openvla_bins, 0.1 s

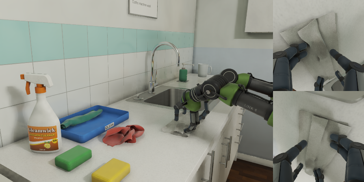R 267 111 1037, -34 90 28, 92 37 -8, 56, tips 0 -37 146, 12 36 146, -12 36 146. L 196 138 926, -20 84 50, -53 -52 67, 55, tips 0 37 146, 12 -36 146, -12 -35 147. Base. Camera 381, 1 -97 -24

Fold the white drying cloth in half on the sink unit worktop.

132 129 125 128 128 128 117 128 128 128 128 128 128 128 128 128 132 129 126 128 128 128 116 128 128 128 128 128 128 128 127 128 128 128 128
